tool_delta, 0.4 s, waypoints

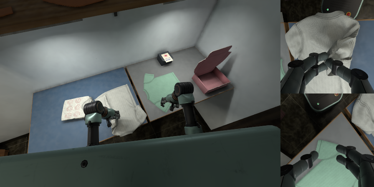R 188 697 298, -12 99 5, -94 -13 31, 35, tips 0 -27 145, 12 26 147, -12 26 147. L -168 736 228, 27 96 11, -91 29 -31, 0, tips 0 5 143, 12 -6 145, -12 -6 145. Base. Camera 1630, 0 87 49, 100 0 0

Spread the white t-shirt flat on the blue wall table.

R500500500500500500501t500500500i500500500m500500500 L499496503501500501500t500481489i500516493m500516493 B500500500
